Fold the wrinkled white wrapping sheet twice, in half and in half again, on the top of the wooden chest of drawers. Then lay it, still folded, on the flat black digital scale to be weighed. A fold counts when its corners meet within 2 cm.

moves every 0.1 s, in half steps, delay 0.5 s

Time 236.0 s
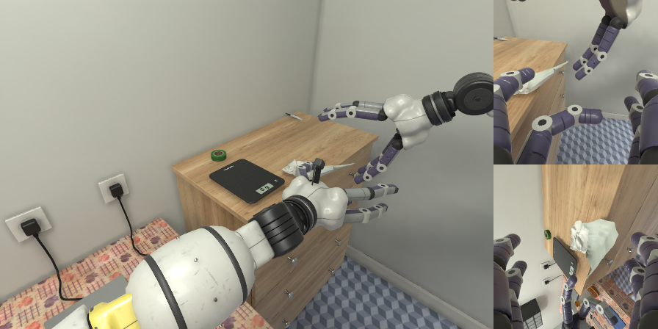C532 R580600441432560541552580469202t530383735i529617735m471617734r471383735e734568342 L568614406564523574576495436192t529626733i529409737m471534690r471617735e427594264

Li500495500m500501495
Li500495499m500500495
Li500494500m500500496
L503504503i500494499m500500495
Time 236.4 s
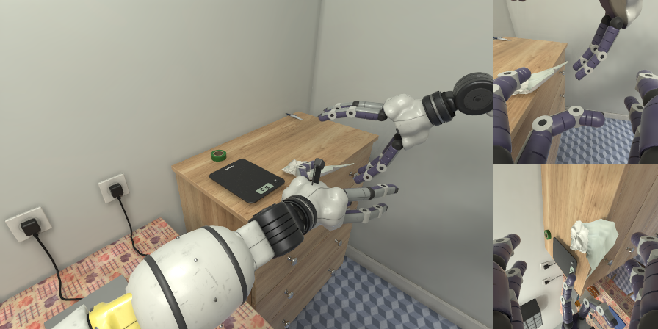C532 R580600441432560541552580469202t530383735i529617735m471617734r471383735e734568342 L568614406564523574576495436201t529626733i529400737m471536682r471617735e427594264

L504512511i500495499m500500495
L509522519i500494499m500500495
L513528526500498500500m500500495
L515530531i500495499m500500495
L517528534502496501500t500499500m500500496
L519522535m500500496
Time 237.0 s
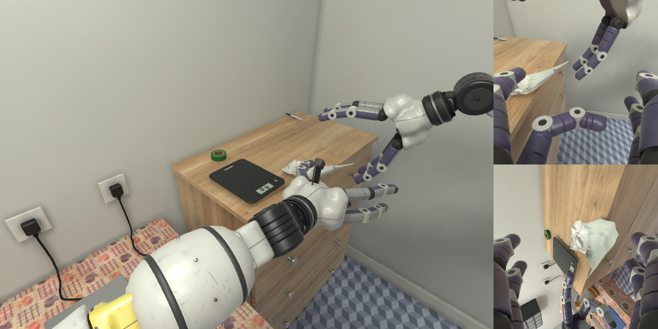C532 R580600441432560541552580469202t530383735i529617735m471617734r471383735e734568342 L568614406564523574576495436202t529626733i529391736m471536675r471617735e427594264

L521516536i500499500m500500495
L522510539
L523506541m500499496
L523508541m500499496
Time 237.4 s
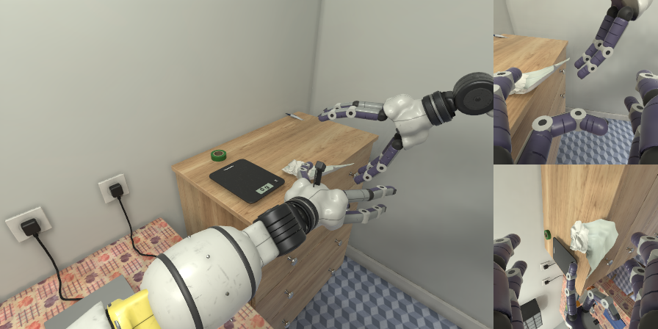C532 R580600441432560541552580469202t530383735i529617735m471617734r471383735e734568342 L570619411563523574577495436202t529626733i529385735m471536669r471617735e433596267

L524510539m500499496
L523512537m500499496
L520518533m500499496
L515522525
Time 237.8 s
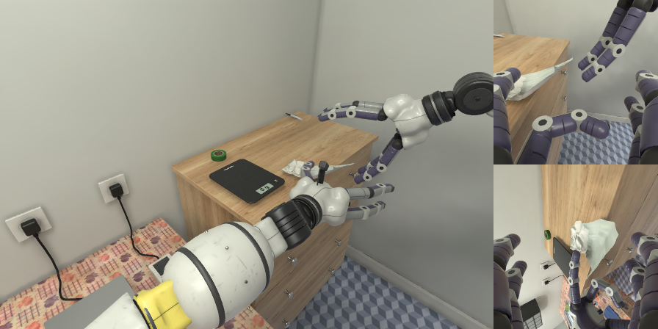C532 R580600441432561541552580469202t530383735i529617735m471617734r471383735e734568342 L575623420563522575577495436202t529625733i529383735m471536663r471617735e441596271

L510522516
L507520510
L504522506
L503522503
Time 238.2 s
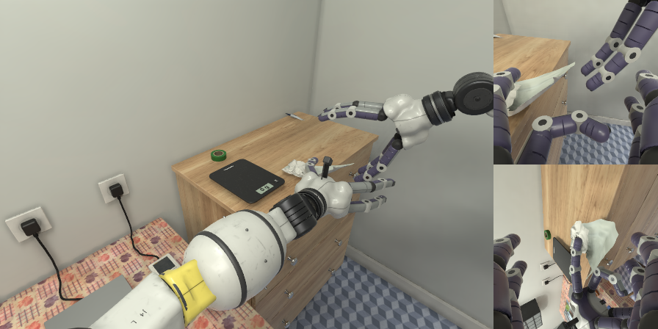C532 R580600442432561541552580469202t530383735i529617735m471617734r471383735e734568342 L580625429563522574577495436202t529625733i529383735m471535658r471617735e452591276

L504520502
L502514501
L499506502
hold
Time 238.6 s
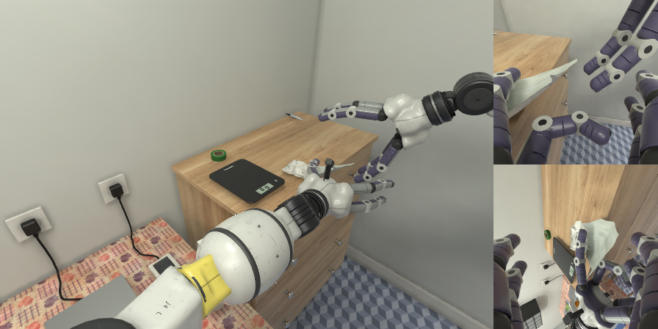C532 R580600441432560541552580469202t530383735i529617735m471617734r471383735e734568342 L583630433563522575577495437202t529625733i529383735m471535656r471617735e458592278

hold
hold
hold
R494502504 L498502499
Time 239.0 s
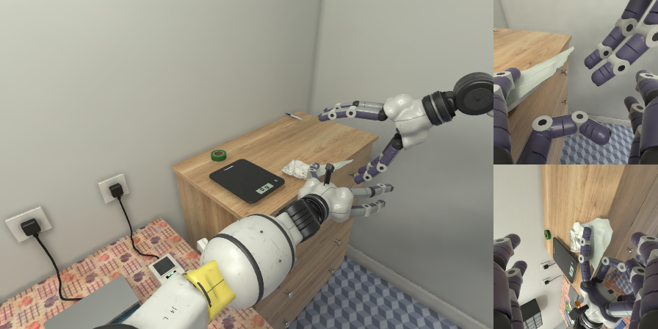C532 R580600441432560541552580469202t530383735i529617735m471617734r471383735e734568342 L583634433562522575577495437202t529625733i529383735m471535656r471617735e460595278

R485502509500498500500 L498504499
R475502515500496500500
R469502519
R467502520500498500500
R468502518500496500500e473464521
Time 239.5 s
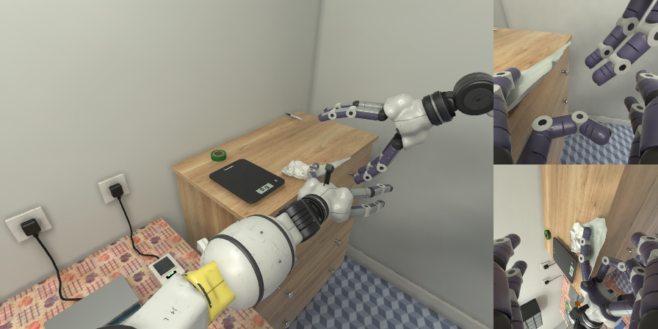C532 R580600441432560541552580469202t530383735i529617735m471617734r471383735e734568342 L583634434562522575578495437202t529625733i529383735m471535656r471617735e460595278

R468500518
R467496520501498498500
R467498515
R468496516501500498500
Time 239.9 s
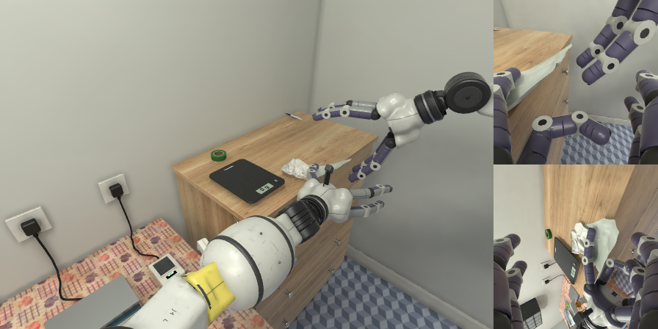C532 R575601444431560540552580470202t530383735i529617735m471617734r471383735e730564346 L583635433562522575578496437202t529625733i529383735m471535656r471617735e460596278

R472488514499498497500
R475478511499496497500
R476470509500496496500
R475466511500496496500
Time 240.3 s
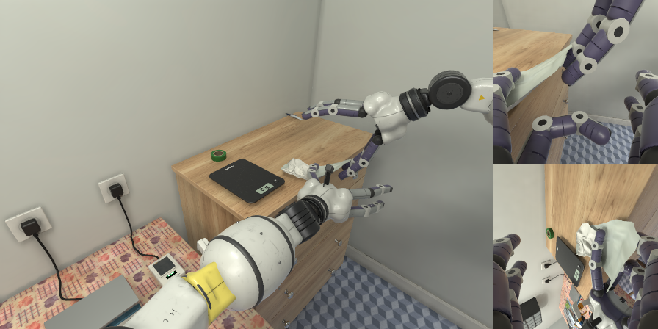C532 R568601448430561537554579471202t530383735i529617735m471617734r471383735e724557351 L583635433562522575578496437202t529625733i529383735m471535656r471617735e460596278

R473472512498498495500
R470480513496500494500
R467484515497502492500
R466488517497502492500
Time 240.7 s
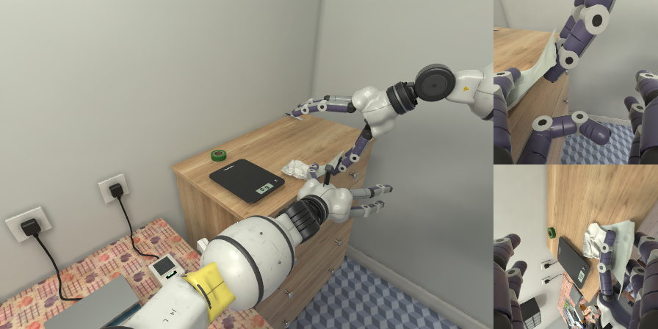C532 R561598451431563535556578471202t530383735i529617735m471617734r471383735e717551355 L583635434562522575578496437202t529625733i529383735m471535656r471617735e460596278

R466494517497500492500
R468496518499500493500
R466500517499502493500
R467502515499502493500e450484517
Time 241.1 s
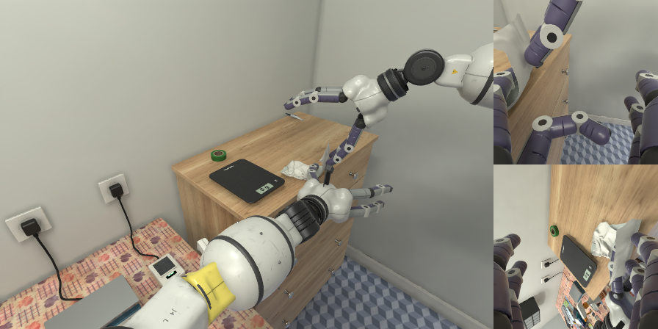C532 R556592454432566532559575471202t530383735i529617735m471617734r471383735e709544359 L583635433562522575578496437202t529625733i529383735m471535656r471617735e460596278

R472502514498500495500
R482502511500500496500
R490498507
hold
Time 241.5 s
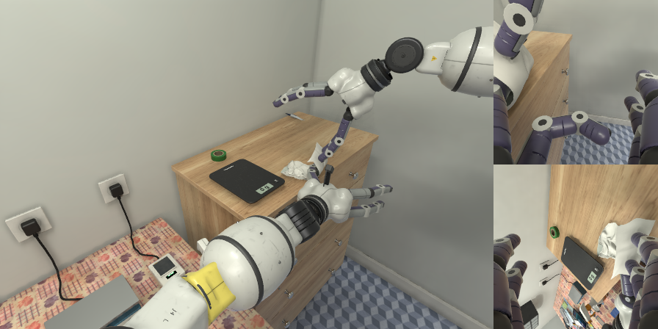C532 R548591458436571530564570469202t530383735i529617735m471617734r471383735e697537363 L583635434562522575578496437202t529625733i529383735m471535656r471617735e460596278

hold
hold
hold
R491504500498494499500
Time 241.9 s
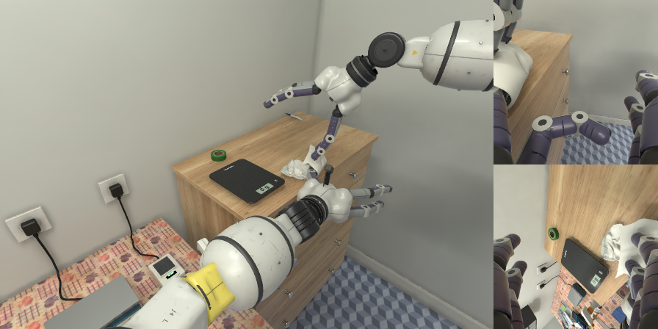C532 R542591461440575528567567467202t530383735i529617735m471617734r471383735e688534367 L583635434562522575578496437202t529625733i529383735m471535656r471617735e460596278

R484510501497490497500e476494509
R481516502498488495500
R482512501500486496500e471492506
R485514500499490497500
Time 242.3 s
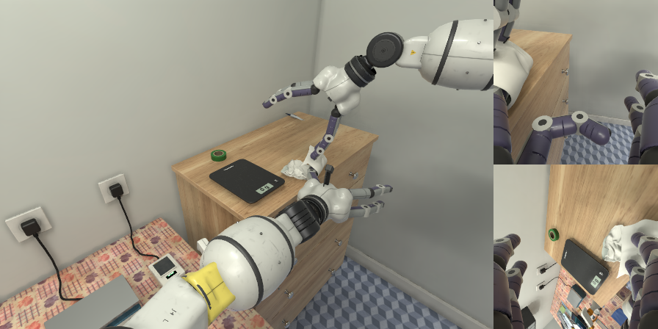C532 R542591461440575529567567468202t530383735i529617735m471617734r471383735e687534367 L583635433562522575578496437202t529625733i529383735m471535656r471617735e460596278

R486514502499492497500e473490505
R486516502498494495500
R486514502498494495500e472488505
R486516502500494496500
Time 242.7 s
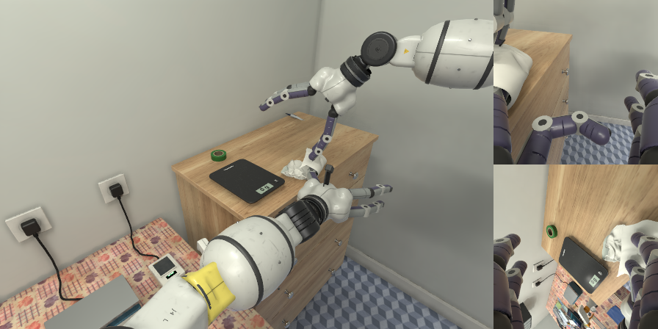C532 R539593461440576524571565471202t530383735i529617735m471617734r471383735e683533369 L583635434562522575578496437202t529625733i529383735m471535656r471617735e460596278

R488516503500494496500
R486516502500494496500
R484516501500494496500
R487518500500496496500
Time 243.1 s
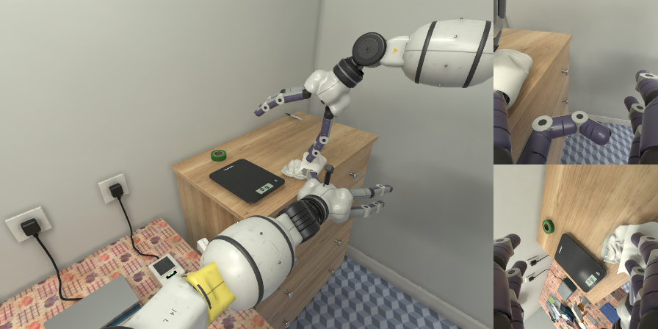C532 R536596461441578519574562476202t530383735i529617735m471617734r471383735e677531370 L583635433562522575578496437202t529625733i529383735m471535656r471617735e460596278

R489516499499496497500
R494510499
hold
hold
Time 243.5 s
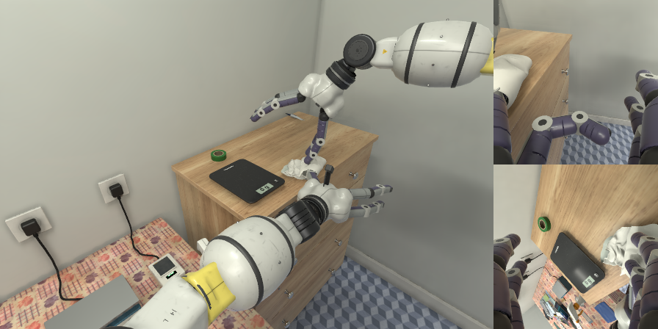C532 R533600461442580515578560480202t530383735i529617735m471617734r471383735e671531372 L583635433562522575578496437202t529625733i529383735m471535656r471617735e460596278

hold
hold
hold
R501506512488502501500 L500502500
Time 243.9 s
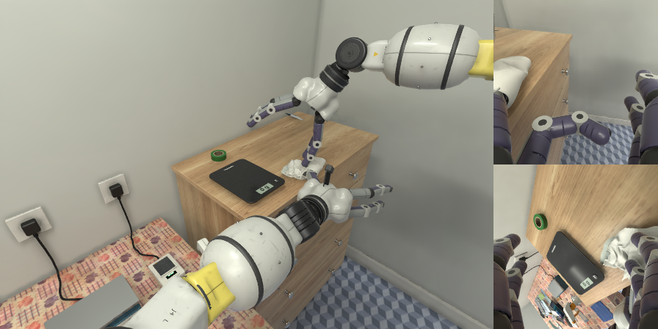C532 R530603461444582512580558482202t530383735i529617735m471617734r471383735e667532373 L583635433562522575578496437202t529625733i529383735m471535656r471617735e460596278

R503512521478504505500
R504516526474504508500e467528515 L499504502
R504516524478504510500e468520512
R502512521481504509500
R502516521480504506500
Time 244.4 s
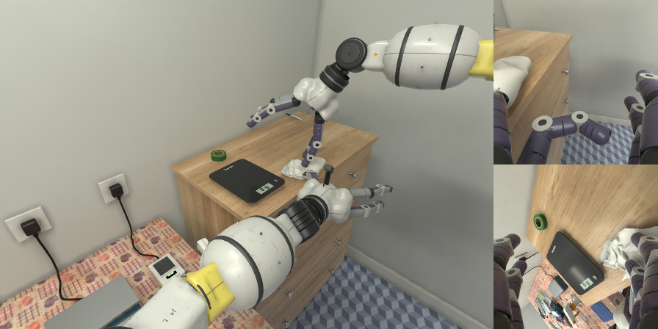C532 R531603461444582513580558482202t530383735i529617735m471617734r471383735e667532373 L583635433562522575578496437202t529625733i529383735m471535656r471617735e460596278

R503518517484504506500
R502512510493502506500
R498504504498500504500
R494506499501496503500e491498500
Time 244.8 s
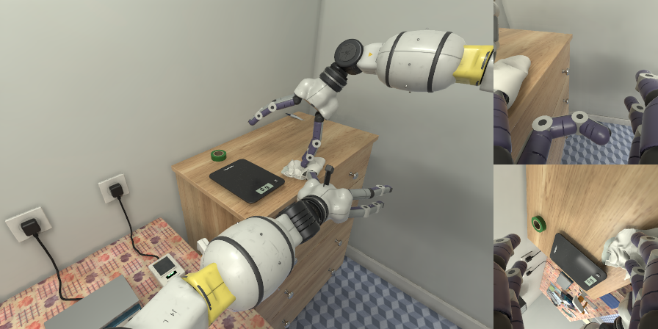C532 R531606465440580501576557469202t530383735i529617735m471616734r471383735e660537376 L583635433562522575578496437202t529625733i529383735m471535656r471617735e460596278

R488506497501492503500
R486506496503492503500e484498501
R488506497503492503500
R488504497502492505500e488498501
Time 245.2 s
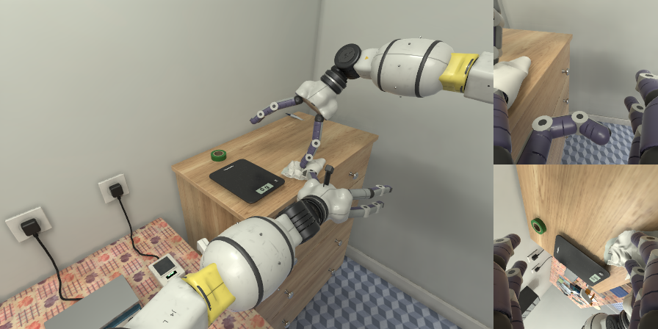C532 R532608468436577492573557461202t530383735i529617735m471616734r471383735e654543379 L583635433562522575578496437202t529625733i529383735m471535656r471617735e460596278

Ri500498501
hold
hold
Ri500498501
